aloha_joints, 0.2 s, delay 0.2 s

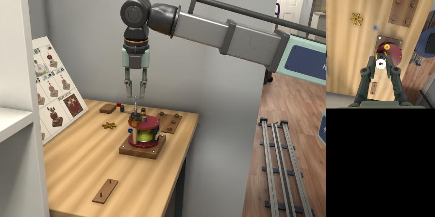R joints -1 102 106 106 -10 -101 82, 713 -27 168, 2 -16 -99, -99 -12 0, 23. Torso joints 620. Base. Camera 557 847 466, 8 -93 -36, -99 -10 4
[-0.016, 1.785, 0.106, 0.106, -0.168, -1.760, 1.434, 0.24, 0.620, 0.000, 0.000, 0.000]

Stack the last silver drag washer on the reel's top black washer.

[-0.019, 1.777, 0.106, 0.106, -0.159, -1.753, 1.431, 0.23, 0.620, 0.000, 0.000, 0.000]
